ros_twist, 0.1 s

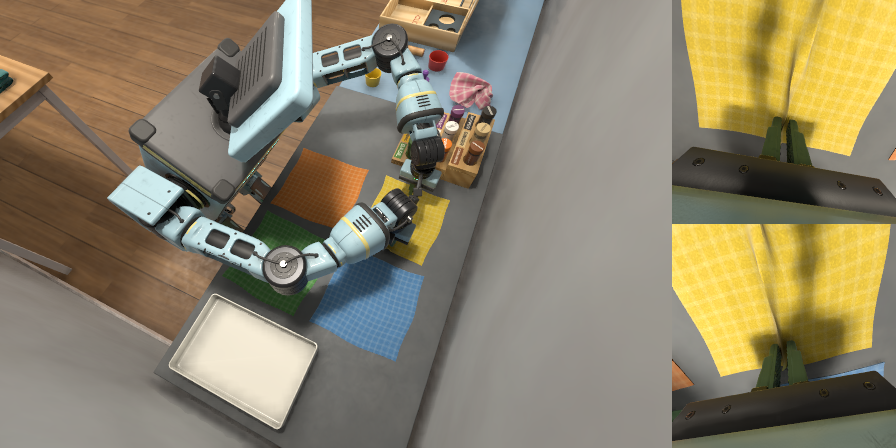R 559 46 13, 0 0 -100, 100 3 0, 10. L 556 239 13, 1 0 -100, -100 -3 -1, 9. Base. Camera 646 -358 927, -25 37 -89, 87 49 -4

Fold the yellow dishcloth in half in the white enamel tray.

right_twist: {linear: {x: 0.000, y: 0.000, z: 0.000}, angular: {x: 0.00, y: 0.00, z: 0.00}}
right_gripper: {position: 0.009}
left_twist: {linear: {x: -0.001, y: -0.006, z: -0.004}, angular: {x: 0.00, y: 0.00, z: 0.00}}
left_gripper: {position: 0.009}
cmd_vel: {linear: {x: 0.000, y: 0.000}, angular: {z: 0.00}}
